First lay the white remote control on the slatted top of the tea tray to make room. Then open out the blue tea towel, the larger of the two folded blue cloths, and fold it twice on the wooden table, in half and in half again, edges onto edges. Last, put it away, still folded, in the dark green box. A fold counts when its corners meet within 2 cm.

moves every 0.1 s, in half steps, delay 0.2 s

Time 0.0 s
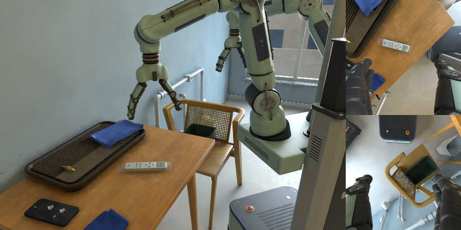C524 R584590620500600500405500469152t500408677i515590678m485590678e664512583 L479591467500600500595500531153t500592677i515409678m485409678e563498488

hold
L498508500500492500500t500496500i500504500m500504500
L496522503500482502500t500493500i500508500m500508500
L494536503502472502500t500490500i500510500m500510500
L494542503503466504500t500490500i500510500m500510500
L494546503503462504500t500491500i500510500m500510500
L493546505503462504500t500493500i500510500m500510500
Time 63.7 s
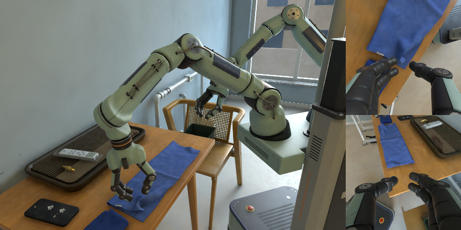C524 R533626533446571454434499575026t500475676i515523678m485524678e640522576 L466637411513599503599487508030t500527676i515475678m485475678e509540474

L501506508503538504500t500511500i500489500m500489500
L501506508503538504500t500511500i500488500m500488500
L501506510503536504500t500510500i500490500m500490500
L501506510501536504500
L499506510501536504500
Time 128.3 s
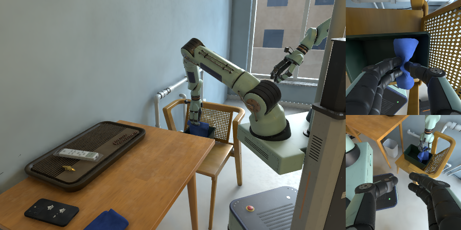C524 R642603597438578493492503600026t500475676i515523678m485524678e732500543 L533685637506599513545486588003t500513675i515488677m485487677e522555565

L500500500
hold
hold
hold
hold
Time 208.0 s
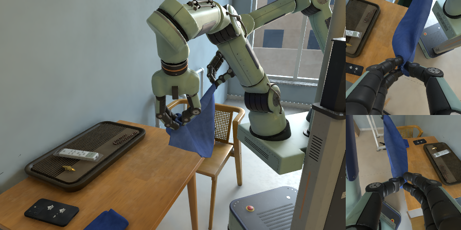C524 R541575501453571448426499567000t500492677i515509678m485509678e658505561 L500574409501592540600500496000t500512677i515491679m485495679e538518461

hold
hold
hold
hold
hold
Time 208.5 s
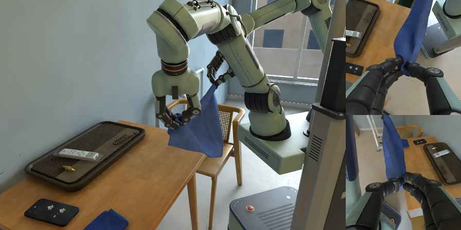C524 R541575501453571448426499567000t500492677i515509678m485509678e658505561 L500574409501592540600500496000t500512677i515491679m485495679e538518461

hold
hold
hold
hold
hold
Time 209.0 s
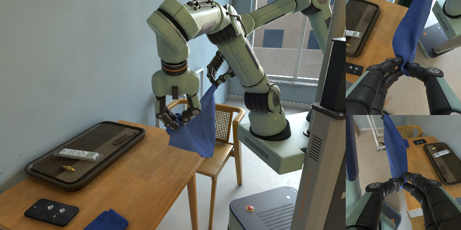C524 R541575501453571448426499567000t500492677i515509678m485509678e658505561 L500574409501592540600500496000t500512677i515491679m485495679e538518461

hold
hold
hold
hold
hold
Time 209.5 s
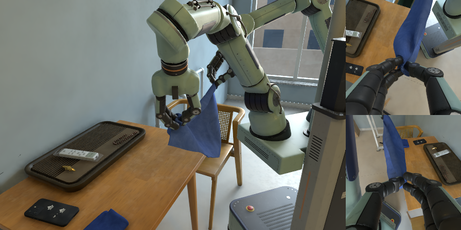C524 R541575501453571448426499567000t500492677i515509678m485509678e658505561 L500574409501592540600500496000t500512677i515491679m485495679e538518461

hold
hold
hold
hold
hold
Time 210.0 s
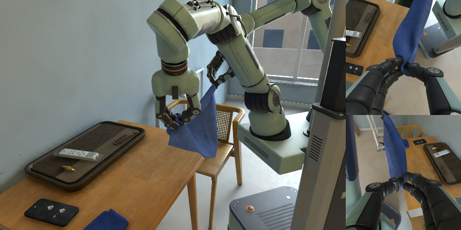C524 R541575501453571448426499567000t500492677i515509678m485509678e658505561 L500574409501592540600500496000t500512677i515491679m485495679e538518461

hold
hold
hold
hold
hold
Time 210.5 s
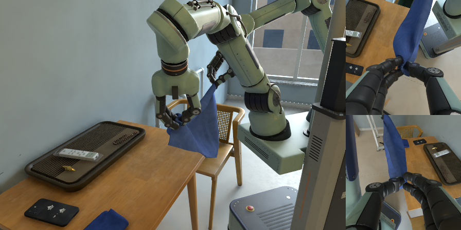C524 R541575501453571448426499567000t500492677i515509678m485509678e658505561 L500574409501592540600500496000t500512677i515491679m485495679e538518461

hold
hold
hold
hold
hold
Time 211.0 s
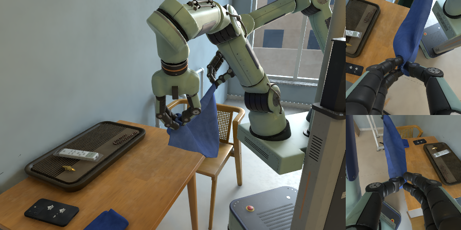C524 R541575501453571448426499567000t500492677i515509678m485509678e658505561 L500574409501592540600500496000t500512677i515491679m485495679e538518461

hold
hold
hold
hold
hold
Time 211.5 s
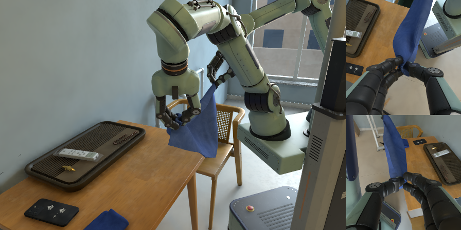C524 R541575501453571448426499567000t500492677i515509678m485509678e658505561 L500574409501592540600500496000t500512677i515491679m485495679e538518461

hold
Le509496493
hold
Le513496492
L500500500
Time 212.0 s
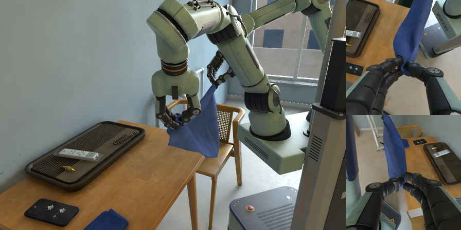C524 R541575501453571448426500567000t500492677i515509678m485509678e658505561 L500574409501591540600500496000t500512677i515491679m485495679e539517460

Le511496492
R506504499 L506504497
R518518496 L523518489
R527540492498500500500 L534542481500500498500
R523568493 L530570484
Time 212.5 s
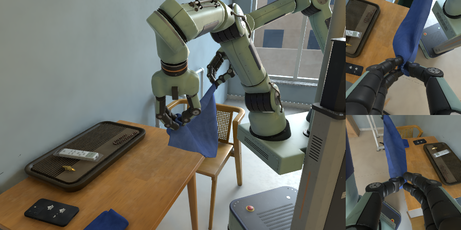C524 R542575501452571448426499567000t500492677i515509678m485509678e658505561 L501575408501592540600500496000t500512677i515491679m485495679e541517459

R512592496 L517592492
R502604500 L504602499500500500500e474514502
R493608507 L492604503e460524505
R480602513500504500500 L475600511e453528509
R464592519500510500500 L456592520498498500500e457526508
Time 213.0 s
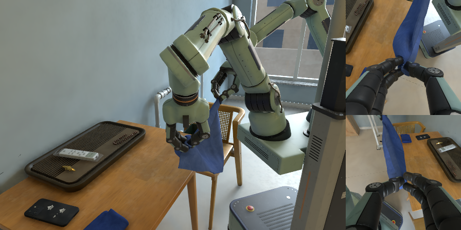C524 R545596499453571447426500567000t500492677i515509678m485509678e651510568 L506596406502591541600499496000t500512677i515492679m485495679e536520458

R451578525500516500500 L440578531498496500500
R442566530500518500500 L426566536500494500500
R436558533500520500500 L419558542500494500500
R432554536500520500500 L415556542500494500500
R430552534500520500500 L415552542498494502500
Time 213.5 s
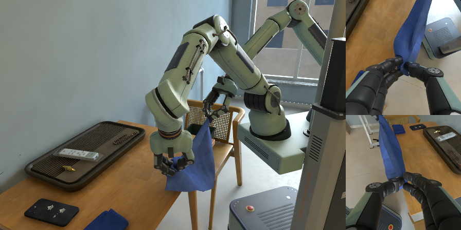C524 R534618505448571452433501574000t500492677i515508678m485509678e637521569 L492618413501591542600499499000t500512677i515492679m485495679e526527460

R428550536502522502500 L415550542498494502500
R428546536502522502500 L415548544500494502500
R426542536500520502500 L417544542500494502500
R427538538500518502500 L423540539
R427534538500516502500 L425532539500496502500
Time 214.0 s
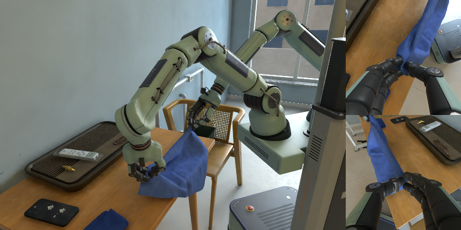C524 R516631514440571463447501585000t500492677i515508678m485509678e624531565 L470631424499591542600499504000t500512677i515492679m485495679e517536463

R426528536500516500500 L426530536500494502500
R425526539500518500500 L424528537
R422524537502518502500 L425526539500496502500
R422524537502516502500 L425526539500494502500
R424524537500516502500 L427528538
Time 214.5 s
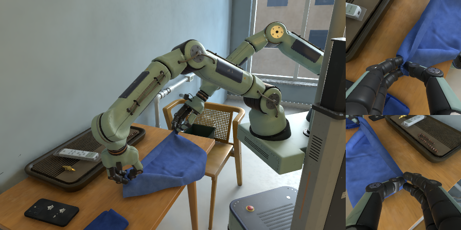C524 R496640524436571471460501592000t500492677i515508678m485509678e613543558 L450640434498591542600499508000t500512677i515492679m485495679e508546465

R425524539500516502500 L425528539500496502500
R425524539500516502500 L425526539500494502500
R428522534500516502500 L430524534
R443516528500514502500 L445520528500496502500
R460510520 L462514519
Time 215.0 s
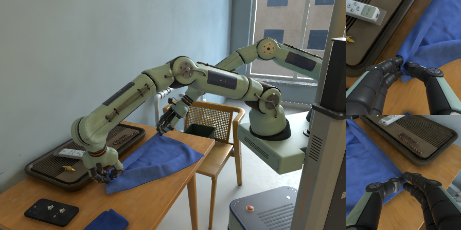C524 R479646533433571479471501596000t500492677i515508678m485509678e604556550 L432646443496591542599499512000t500512677i515492679m485495679e502558466

R481502511500504502500
L494500503
R500496500
hold
hold
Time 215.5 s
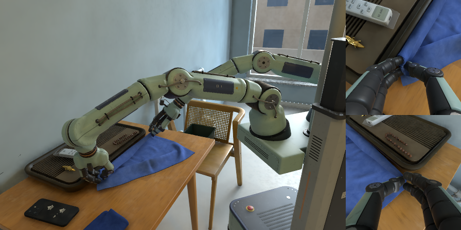C524 R470649538431571483477501597000t500492677i515508678m485509678e600567546 L423649447495591542599499513000t500512677i515492679m485495679e499566466

hold
hold
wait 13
R513500520 L513498518
R526498543 L526496539
R541496561 L538494559
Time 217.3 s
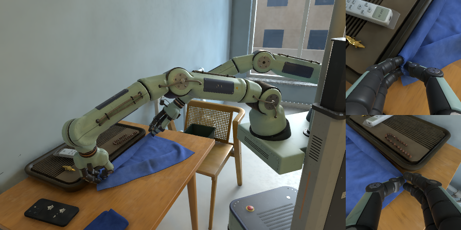C524 R470649538431571484477500597000t500492677i515508678m485509678e600567546 L424649448494591542599500514000t500512677i515492679m485495679e499566466

R546498566 L545494564
R548500566 L548498566
R545500564 L547498564
R540498553 L542500555
R530500538 L532500540500500498500
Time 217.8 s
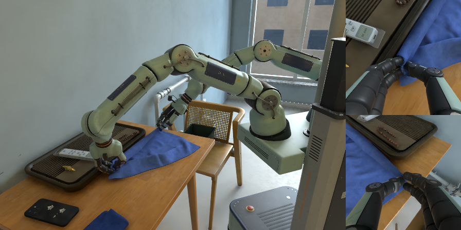C524 R482649555431570484477500597000t500492677i515508678m485509678e607557564 L435649465494590542599500514000t500512677i515492679m485495679e505544479

R515500520 L517500522
R505500509
hold
hold
hold
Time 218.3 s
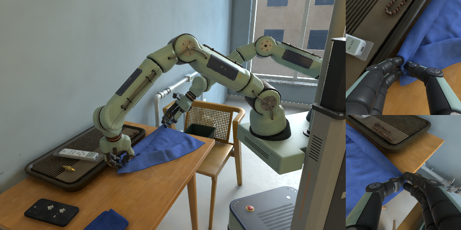C524 R486649560431571484477500597000t500492677i515508678m485509678e610555569 L439649470495591542599500514000t500512677i515492679m485495679e507540482

R500500500
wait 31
Lt500486493i500512494m500510495
Lt500497497i500501497m500499498
Lt500509499i500489498m500486499
Lt500513500i500485499m500482500
Lt500514501i500485500m500482501
Lt500507501i500492501m500491501
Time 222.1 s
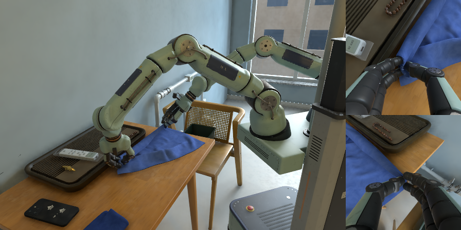C524 R485649560431571484477501597000t500492677i515508678m485509678e610555569 L439649470495591542599499514006t500516676i515486677m485489677e507540482

Lt500502500i500498500
hold
Lt500499500i500501500
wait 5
L503472490
L503446479498502500500
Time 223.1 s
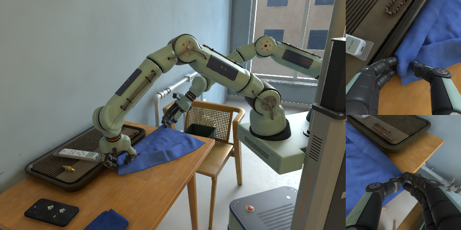C524 R486649560431571484477501597000t500493677i515507677m485510678e610555569 L439649470495591542599499514026t500525677i515477678m485476678e507540482

L505440477495516505500
L506454483491532507500
L505470489488544512500
L505476491484552514500
L507478493482558515500
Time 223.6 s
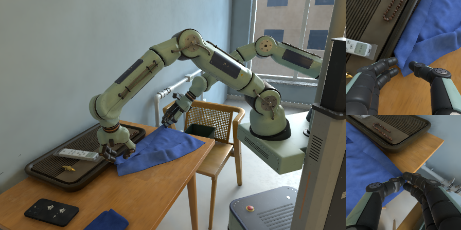C524 R485649560431571484477501597000t500493677i515507677m485510678e610555569 L440637465497593537600505494026t500525677i515477678m485476678e511534482

L507480493482558515500
L507480493482556517500
Ri500494498 L507480493482558517500
L505484495484558514500
L502492500484558512500
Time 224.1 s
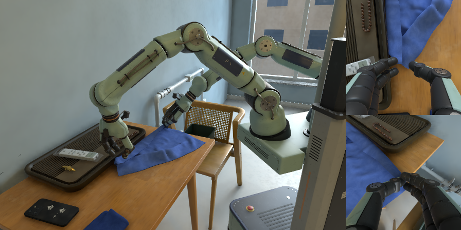C524 R485649560431571484477501597000t500494676i515502675m485510679e610555569 L442633463499597524585514449026t500525677i515477678m485476678e514530483

L500498502487558510500
L501500504489560506500
L500502502488560504500
L499504504488560504500
L499506506488560504500
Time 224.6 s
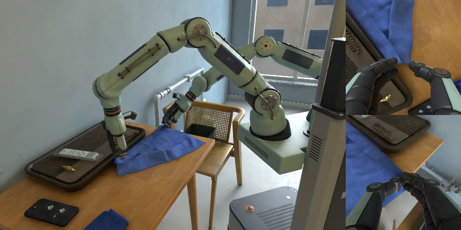C524 R486649560431571484477500597000t500494676i515502676m485510679e610555569 L442632463500599513545512412026t500525677i515477678m485476678e517526485

L499506506488560504500
L499506508490558503500
L499506506490554503500
L501506504492542503500
L501504504494528501500
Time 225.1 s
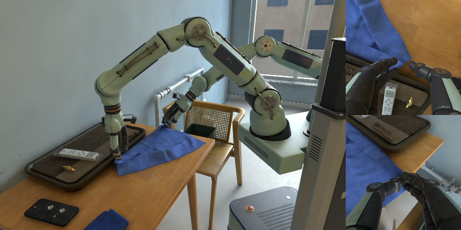C524 R486649560431571484477501597000t500494676i515502676m485510679e610555569 L442633464501600502489502401026t500525677i515477678m485476678e518525486

L500500502498514500500
Rm500486494
hold
L500500500
hold
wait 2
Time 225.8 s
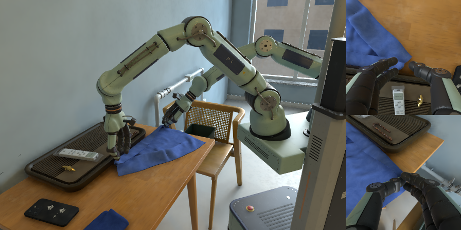C524 R486649560431571484477501597000t500494676i515502676m485510679e610555569 L442634465500600500476500403026t500525677i515477678m485476678e518524486

hold
hold
hold
hold
hold
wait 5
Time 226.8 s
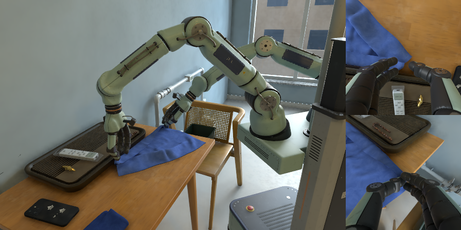C524 R486649560431571484477501597000t500494676i515502676m485510679e610555569 L442634465500600500476500403026t500525677i515477678m485476678e518524486

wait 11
R509492519
R517484536
R523478547
R522480545
R520480544
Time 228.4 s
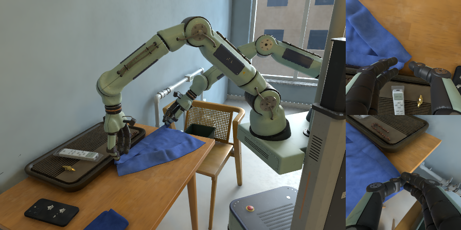C524 R488647565431571484478500597000t500494676i515502676m485510679e613552573 L442634465500600500476500403026t500525677i515477678m485476678e518524486

R520484540
R512490527
hold
R500500500
hold
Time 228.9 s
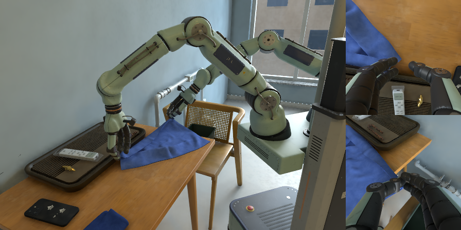C524 R492643574431570484477500597000t500494676i515503676m485510679e617550578 L442634465500600500476500403026t500525677i515477678m485476678e518524486

hold
hold
hold
hold
hold
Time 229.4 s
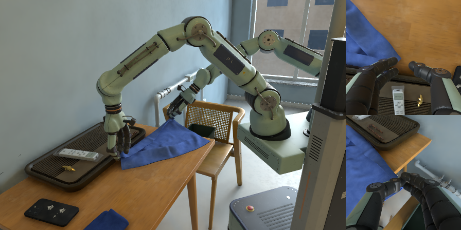C524 R492643574431571484477501597000t500494676i515503676m485510679e617550578 L442634465500600500476500403026t500525677i515477678m485476678e518524486

hold
hold
hold
hold
hold
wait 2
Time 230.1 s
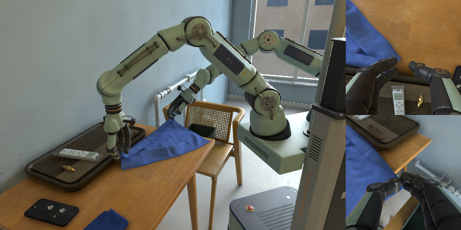C524 R492643574431571484477501597000t500494676i515503676m485510679e617550578 L442634465500600500476500403026t500525677i515477678m485476678e518524486

hold
hold
hold
hold
hold
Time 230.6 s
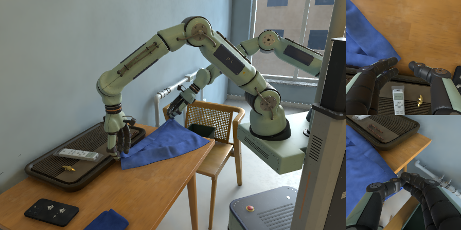C524 R492643574431571484477501597000t500494676i515503676m485510679e617550578 L442634465500600500476500403026t500525677i515477678m485476678e518524486

hold
hold
hold
hold
hold
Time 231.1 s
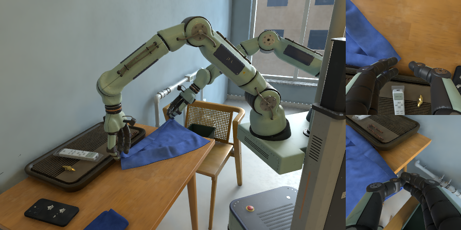C524 R492643574431571484477501597000t500494676i515503676m485510679e617550578 L442634465500600500476500403026t500525677i515477678m485476678e518524486

hold
hold
hold
hold
hold
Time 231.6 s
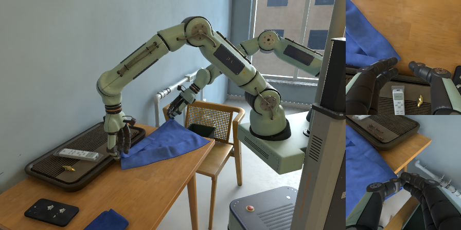C524 R492643574431571484477501597000t500494676i515503676m485510679e617550578 L442634465500600500476500403026t500525677i515477678m485476678e518524486

hold
hold
hold
hold
hold
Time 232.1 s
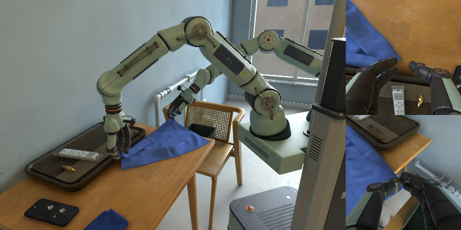C524 R492643574431571484477501597000t500494676i515503676m485510679e617550578 L442634465500600500476500403026t500525677i515477678m485476678e518524486

hold
hold
hold
hold
hold
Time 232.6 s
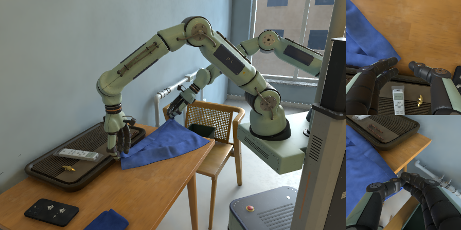C524 R492643574431571484477501597000t500494676i515503676m485510679e617550578 L442634465500600500476500403026t500525677i515477678m485476678e518524486

hold
hold
hold
hold
hold
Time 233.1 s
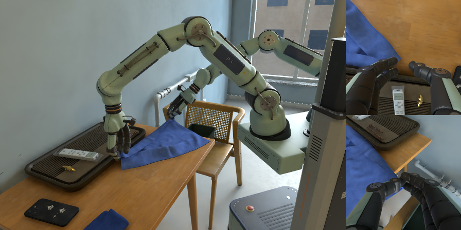C524 R492643574431571484477501597000t500494676i515503676m485510679e617550578 L442634465500600500476500403026t500525677i515477678m485476678e518524486

hold
hold
hold
hold
hold
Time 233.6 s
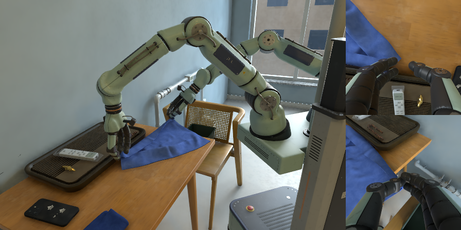C524 R492643574431571484477501597000t500494676i515503676m485510679e617550578 L442634465500600500476500403026t500525677i515477678m485476678e518524486

hold
hold
hold
hold
hold
